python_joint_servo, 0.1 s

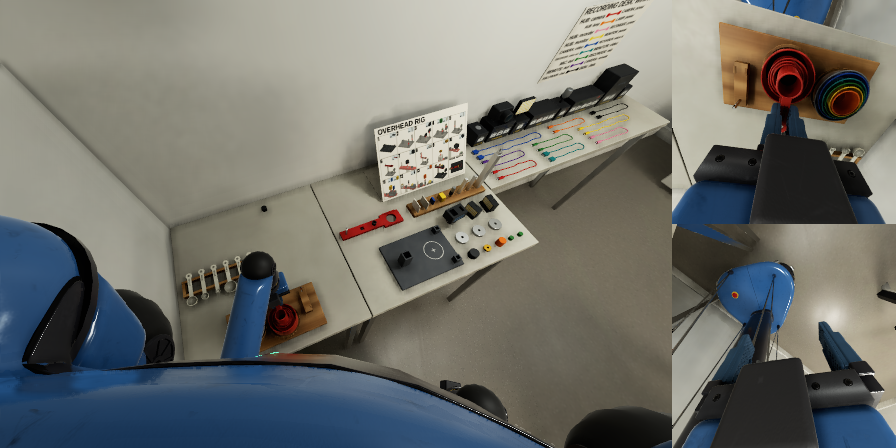R joints -1 -55 144 0 -89 1, 123 -215 174, 0 0 -100, 0 -100 0, 94. L joints 6 -21 121 0 -103 -150, 288 237 123, -6 -1 -100, -59 81 2, 12. Torso joints 835. Base. Head 12 58. Camera 97 14 927, 52 11 -85, 21 -98 0
right.servo_j([-0.010, -0.954, 2.510, 0.000, -1.556, 0.010])
right.gripper.move(0.094)
left.servo_j([0.108, -0.370, 2.114, 0.007, -1.804, -2.616])
left.gripper.move(0.012)
torso.move(0.835)
base.move(0.000, 0.000, 0.000)
head.move(0.209, 1.011)

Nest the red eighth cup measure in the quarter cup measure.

left.servo_j([0.098, -0.376, 2.071, -0.002, -1.747, -2.607])
left.gripper.move(0.007)
